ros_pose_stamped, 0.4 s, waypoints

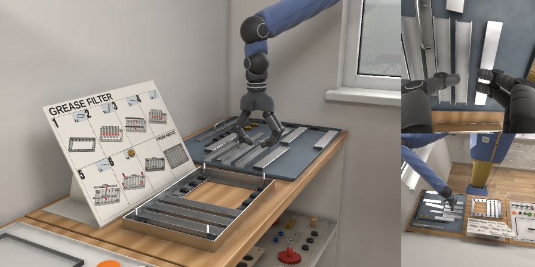R 676 -276 48, -4 -1 -100, -100 -8 4, 30, tips 0 -27 159, 15 26 160, -15 25 160. Base. Camera 56 973 488, 54 -80 -28, -83 -56 -1
pose: {position: {x: 0.6761, y: -0.2764, z: 0.0481}, orientation: {x: 0.736, y: -0.677, z: -0.013, w: 0.016}}
gripper: {position: 0.0299}
thumb: {thumb_x: 0.0000, thumb_y: -0.0267, thumb_z: 0.1591}
index: {index_x: 0.0152, index_y: 0.0261, index_z: 0.1601}
middle: {middle_x: -0.0152, middle_y: 0.0253, middle_z: 0.1603}
base: {forward: 0.0000, left: 0.0000, turn_left: 0.000}

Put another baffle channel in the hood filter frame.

pose: {position: {x: 0.6897, y: -0.2755, z: 0.0517}, orientation: {x: 0.736, y: -0.677, z: 0.000, w: -0.001}}
gripper: {position: 0.0302}
thumb: {thumb_x: 0.0000, thumb_y: -0.0273, thumb_z: 0.1587}
index: {index_x: 0.0152, index_y: 0.0253, index_z: 0.1598}
middle: {middle_x: -0.0152, middle_y: 0.0254, middle_z: 0.1602}
